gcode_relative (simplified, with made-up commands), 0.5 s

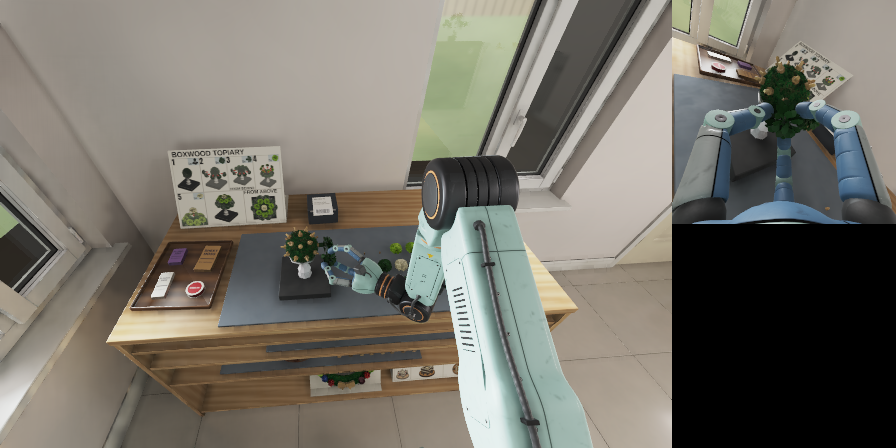R 519 28 947, 79 61 -4, 61 -79 0, 32, tips 0 -22 146, 21 12 146, -22 13 146. Base. Head -20 42. Camera 52 181 1526, 70 -25 -67, -34 -94 0

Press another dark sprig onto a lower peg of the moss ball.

G91 G1 X7.4 Y5.7 Z-1.0 A0.0 B0.0 C0.0 S16.9
